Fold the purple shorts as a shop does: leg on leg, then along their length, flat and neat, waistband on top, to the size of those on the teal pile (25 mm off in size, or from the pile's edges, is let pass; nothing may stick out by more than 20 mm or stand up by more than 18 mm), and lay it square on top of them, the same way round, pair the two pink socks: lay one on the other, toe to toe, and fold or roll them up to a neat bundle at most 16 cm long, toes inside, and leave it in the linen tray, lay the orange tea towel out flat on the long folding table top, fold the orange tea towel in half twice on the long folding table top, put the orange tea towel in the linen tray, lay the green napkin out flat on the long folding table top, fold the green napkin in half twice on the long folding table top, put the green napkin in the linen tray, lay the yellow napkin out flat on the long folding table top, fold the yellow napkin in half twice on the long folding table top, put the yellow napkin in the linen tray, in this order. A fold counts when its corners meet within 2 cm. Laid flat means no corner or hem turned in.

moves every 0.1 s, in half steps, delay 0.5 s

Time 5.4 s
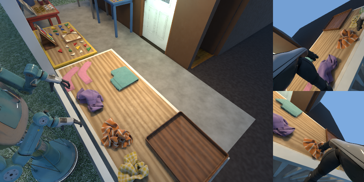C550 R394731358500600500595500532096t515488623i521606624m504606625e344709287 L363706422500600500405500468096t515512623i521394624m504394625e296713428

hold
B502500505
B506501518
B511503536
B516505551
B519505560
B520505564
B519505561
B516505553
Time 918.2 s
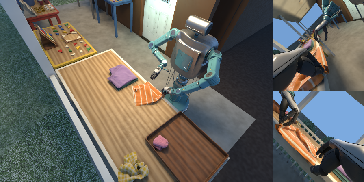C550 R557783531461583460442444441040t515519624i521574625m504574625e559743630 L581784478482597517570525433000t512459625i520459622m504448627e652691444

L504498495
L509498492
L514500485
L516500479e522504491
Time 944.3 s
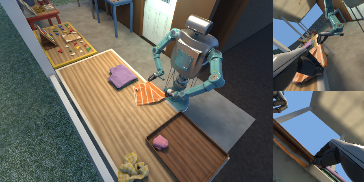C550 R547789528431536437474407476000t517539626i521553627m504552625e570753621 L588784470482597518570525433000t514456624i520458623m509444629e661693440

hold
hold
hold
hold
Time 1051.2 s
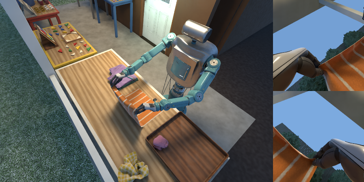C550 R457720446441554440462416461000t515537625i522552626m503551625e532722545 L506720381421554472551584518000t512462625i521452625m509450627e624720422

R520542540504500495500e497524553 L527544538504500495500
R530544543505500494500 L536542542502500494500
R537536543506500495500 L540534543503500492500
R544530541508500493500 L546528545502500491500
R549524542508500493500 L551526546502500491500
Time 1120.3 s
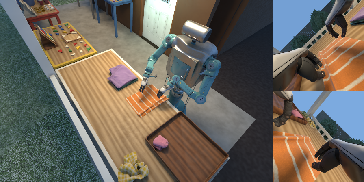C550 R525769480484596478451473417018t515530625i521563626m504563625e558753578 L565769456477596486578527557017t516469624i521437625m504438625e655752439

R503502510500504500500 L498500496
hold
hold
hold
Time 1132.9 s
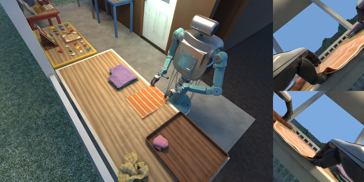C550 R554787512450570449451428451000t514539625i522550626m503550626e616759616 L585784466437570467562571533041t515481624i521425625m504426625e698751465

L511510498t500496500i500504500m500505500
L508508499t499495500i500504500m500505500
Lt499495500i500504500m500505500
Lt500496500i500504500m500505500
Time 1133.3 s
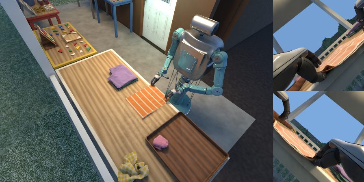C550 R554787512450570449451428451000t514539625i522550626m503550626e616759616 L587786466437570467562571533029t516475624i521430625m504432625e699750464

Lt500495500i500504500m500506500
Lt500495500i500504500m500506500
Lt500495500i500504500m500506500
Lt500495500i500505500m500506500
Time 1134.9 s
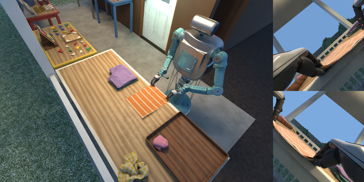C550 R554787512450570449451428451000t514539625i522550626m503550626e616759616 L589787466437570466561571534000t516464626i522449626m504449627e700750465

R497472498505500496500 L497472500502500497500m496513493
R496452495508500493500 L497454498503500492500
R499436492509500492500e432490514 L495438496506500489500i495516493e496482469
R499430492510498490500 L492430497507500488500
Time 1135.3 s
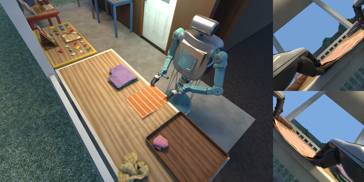C550 R554787512450570449451428451000t514539625i522550626m503550626e616759616 L589787466437570466561571534000t517462626i521448626m509449627e700750465

R498432493510498490500 L492430497507502488500
R498446496509498492500 L494442498504502491500
R500460497506500495500 L496458499503500492500
R498478499 L498478499
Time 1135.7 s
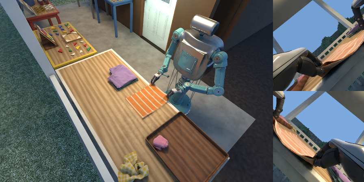C550 R554778512452574452448432448000t514539625i522550626m503550626e608758618 L589778465441574468565567536000t518462626i525449626m504451626e700748461

R498490499501500498500
hold
R500500500 L500500500
hold
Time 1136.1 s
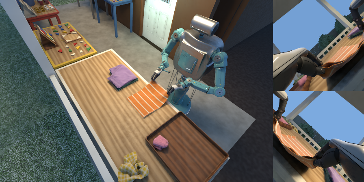C550 R553767511457579456445439443000t514539625i522550626m503550626e597756617 L587766465446579471570561537000t518462626i525449626m504452626e697745456

hold
hold
hold
R497482500502500497500 L498482499502500497500
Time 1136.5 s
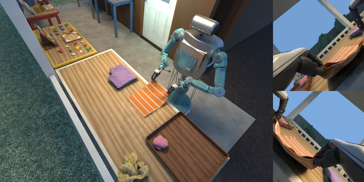C550 R553765511458580457445440443000t514539625i522550626m503550626e596756617 L587765465447579471570561538000t518462626i525449626m504452626e697744456

R494462501504500495500 L495464496505500494500e483486480
R493442500508500493500 L494442495504500491500
R497432498509500492500 L497432498506500489500
R497424498510500490500 L498426499507500488500
R498424499510500490500e450486447 L498426499507500488500t500471488e454472471
R498426499510502490500 L497428500507502488500
R500426500510502490500 L497428500508502486500
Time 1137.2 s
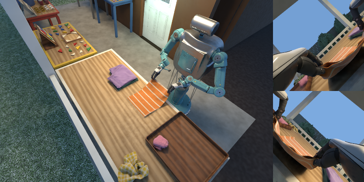C550 R553761511460582458443442442000t514539625i522550626m503550626e592755615 L587761465449582473572558539000t518462626i525449626m504452626e693742453

R499426502510500490500 L499428502508500486500
R499426502510500490500 L499426502507500488500
R500426503510500490500 L500426500506500489500
R502424504509500492500 L503426500504500491500
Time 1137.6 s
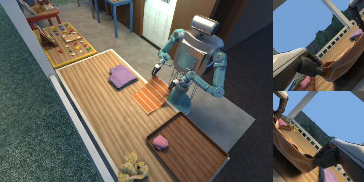C550 R552745511465587464439450438000t514539625i522550626m503550626e582753605 L587745465456587477576550541000t519462626i526449626m504452626e685737447

R504426505508500493500e458450433 L505426504504500491500
R505428504508500493500e448438443 L505426506504500491500
R507428500506500495500e420408473 L505430506504498491500e446446489
R509432502506500495500e390368512 L505436506504500491500e457434480
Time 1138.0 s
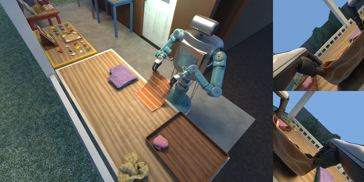C550 R552730511472591471436459435000t514539625i522550626m503550626e574747590 L587731465464592482581540543000t519461626i526449626m504452626e673731444

R508434509506500495500e396352532 L510436507503500492500e469422474
R509436514505500494500e425362526 L513434510502500494500e478416473
R512444511504500495500e457394517 L512440507502500497500e487422478
R511458508e477426510 L511454506e498438483
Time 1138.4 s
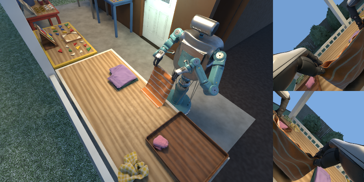C550 R554715512477594475434466433000t514539625i522550626m503550626e562734579 L588715466470594485583534544000t519461626i526449626m504452626e661722442

R508476506501500496500 L506474502501500498500
R503490502
hold
L500500500
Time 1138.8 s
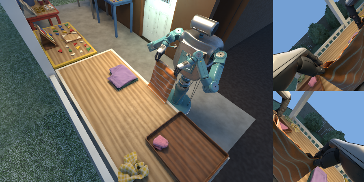C550 R556701514479596479433470432000t514539625i522550626m503550626e545706584 L590702468475596487585529545000t519461626i526449626m504452626e656705437

hold
hold
hold
hold
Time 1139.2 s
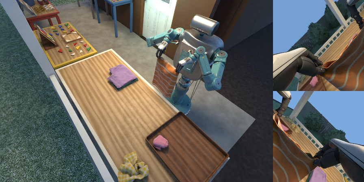C550 R557697515481596480432472432000t514539625i522550626m503550626e544702584 L591697468476596487585528545000t519461626i526449626m504452626e656701436

hold
hold
hold
hold
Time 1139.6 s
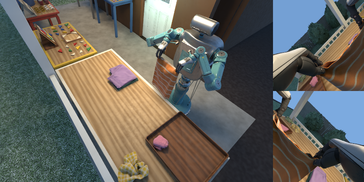C550 R557697515481596480432472432000t514539625i522550626m503550626e544702584 L591697468475596487585528545000t519461626i526449626m504452626e656701436

hold
hold
hold
hold
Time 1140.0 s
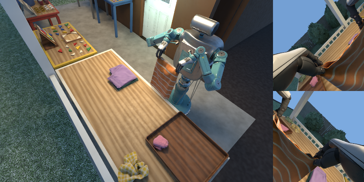C550 R557697515481596480433472432000t514539625i522550626m503550626e544702584 L591697468475596487585528545000t519461626i526449626m504452626e656701436

hold
hold
hold
hold
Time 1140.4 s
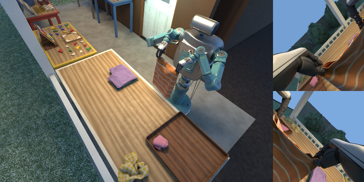C550 R557697515481596480433472432000t514539625i522550626m503550626e544702584 L591697468475596487585528545000t519461626i526449626m504452626e656701436

hold
hold
hold
hold
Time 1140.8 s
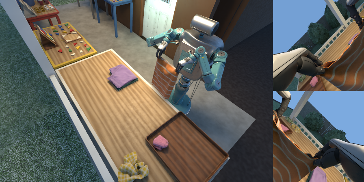C550 R557697515481596480432472432000t514539625i522550626m503550626e544702584 L591697468475596487585528545000t519461626i526449626m504452626e656701436

hold
hold
hold
hold
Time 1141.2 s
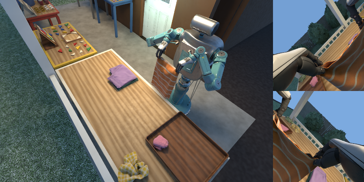C550 R557697515481596480432472432000t514539625i522550626m503550626e544702584 L591697468475596487585528545000t519461626i526449626m504452626e656701436

hold
hold
hold
hold
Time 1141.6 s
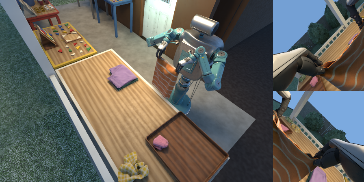C550 R557697515481596480432472432000t514539625i522550626m503550626e544702584 L591697468475596487585528545000t519461626i526449626m504452626e656701436

hold
hold
hold
hold
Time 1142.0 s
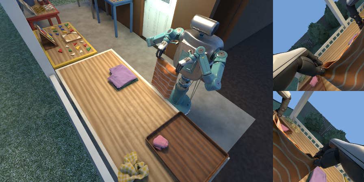C550 R557697515481596480432472432000t514539625i522550626m503550626e544702584 L591697468475596487585528545000t519461626i526449626m504452626e656701436

hold
hold
hold
hold
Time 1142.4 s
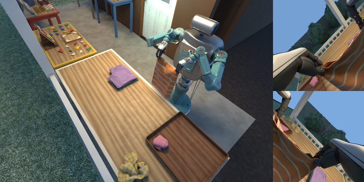C550 R557697515481596480432472432000t514539625i522550626m503550626e544702584 L591697468475596487585528545000t519461626i526449626m504452626e656701436

hold
hold
hold
R509500504e494482508 L510500507501498498500e504488495
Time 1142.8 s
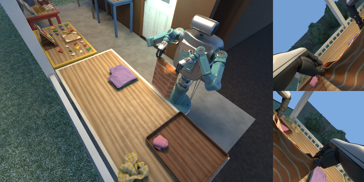C550 R557697515481596480432472432000t514539625i522550626m503550626e544702584 L591697468475596487585528545000t519461626i526449626m504452626e656701436

R517500510503500500500e490470513 L519500512
R524504515504500498500e492468514 L525500516502500497500e509478492
R524508515e493472512 L527504518502500494500e513472490
R519510512502500497500 L520506513e512474491
R512514507502500497500e496488509 L512510507502500497500
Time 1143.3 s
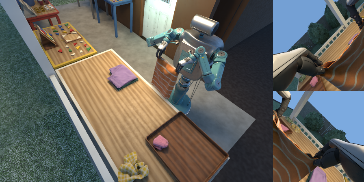C550 R557697515481596480432472432000t514539625i522550626m503550626e544701585 L592697468476596487585527545000t519461626i526449626m504452626e656700436

R506520502 L505516504e512496494
R502526501e497498518 L503526502e519496492
R502532501e498498523 L502534501e524496491
R502538504e497496528 L502538501e524498491
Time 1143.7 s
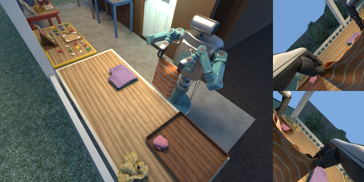C550 R562698518482597482432474431000t514539625i522550626m503550626e542695587 L597698472478597488585525546000t519461626i526449626m504452626e658695434

R502532501 L502534501e520498493
R500522500e499496514 L502526501
R500512500 L503514500
hold
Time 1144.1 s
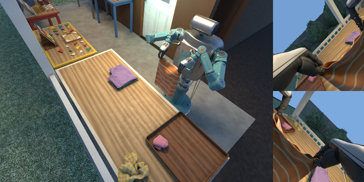C550 R563703519483597483432476431000t514539625i522550626m503550626e542695591 L598702472479597489586524546000t519461626i526449626m504452626e661695432

L500502500
hold
hold
hold
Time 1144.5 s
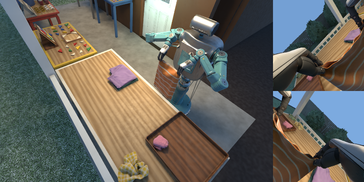C550 R563708519483597483432476431000t514539625i522550626m503550626e541694594 L598709473479597489586523546000t519461626i526449626m504452626e665695431

hold
hold
hold
hold
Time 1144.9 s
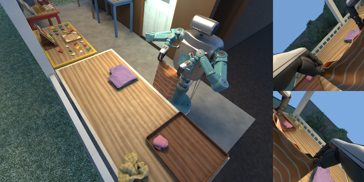C550 R563709519483597483432476431000t514539625i522550626m503550626e541694594 L598709473479597489586523546000t519461626i526449626m504452626e665696431

hold
hold
hold
hold
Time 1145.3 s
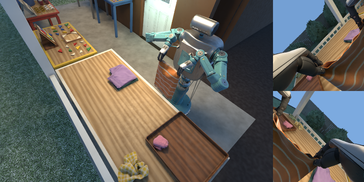C550 R563709519483597483432476431000t514539625i522550626m503550626e541694594 L598709473479597489586523546000t519461626i526449626m504452626e665696431

hold
hold
hold
hold
